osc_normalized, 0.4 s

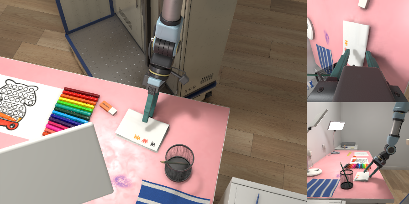R 674 -298 32, 38 -49 -79, -49 62 -62, 45. Camera 1175 -564 1039, -45 26 -85, 50 87 0

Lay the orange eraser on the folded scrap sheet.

[-0.042, 0.050, 0.018, 0.201, 0.162, -0.003, -0.12]
